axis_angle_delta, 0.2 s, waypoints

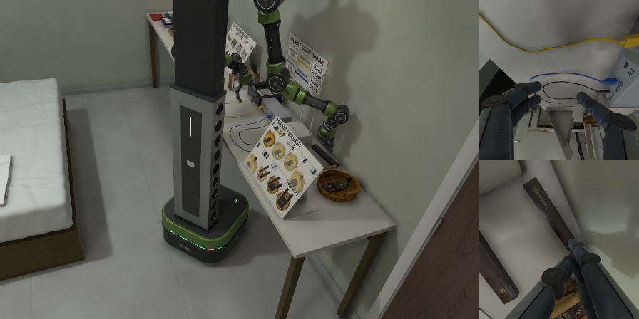R 169 -611 86, 24 -14 -96, 48 -85 24, 0, tips 0 23 142, 12 23 157, -12 24 158. L 311 -56 122, -44 -34 -83, 60 -80 1, 52, tips 0 35 145, 12 -35 146, -12 -34 146. Base. Camera -1458 -892 1208, 71 34 -62, 48 -87 8

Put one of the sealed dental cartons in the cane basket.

right position: 0.7 1.6 0.1; rotation: 0.23 -0.08 -0.97 25.6; thumb: 0.0 1.6 -1.1; index: 0.0 -1.3 -0.2; middle: 0.0 -1.0 -0.1
left position: 0.0 0.0 0.0; rotation: -0.63 -0.15 0.76 0.1; thumb: 0.0 0.0 0.0; index: 0.0 0.0 0.0; middle: 0.0 0.0 0.0
base: 0.0 0.0 0.0
